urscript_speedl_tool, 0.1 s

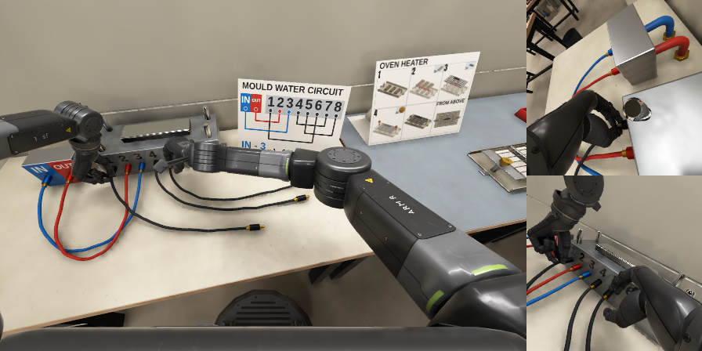R -285 500 434, -46 88 9, -50 -34 80, 34, tips 14 23 125, 24 71 125, 6 72 125, -10 40 66, -21 39 60. L -501 533 410, 22 97 14, 84 -26 48, 4, tips 14 -34 124, 24 -52 125, 6 -54 126, -9 -40 60, -21 -40 54. Base. Head 0 52. Camera 590, 0 79 61, 100 0 0

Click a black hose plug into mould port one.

speedl(in_tool([0.000, 0.000, 0.000, 0.00, 0.00, 0.00]), a=5) # right
rq_move(166) # right
set_thumb([0.000, 0.000, 0.000]) # right
set_index([0.000, 0.000, 0.000]) # right
set_middle([0.000, 0.000, 0.000]) # right
set_ring([0.000, 0.000, 0.000]) # right
set_little([0.000, 0.000, 0.000]) # right
speedl(in_tool([-0.005, 0.008, 0.013, 0.00, 0.00, 0.00]), a=5) # left
rq_move(255) # left
set_thumb([0.000, 0.000, 0.000]) # left
set_index([0.000, 0.000, 0.000]) # left
set_middle([0.000, 0.000, 0.000]) # left
set_ring([0.000, 0.000, 0.000]) # left
set_little([-0.003, -0.011, -0.013]) # left
set_base([0.000, 0.000, 0.00])
set_head([0.00, 0.00])
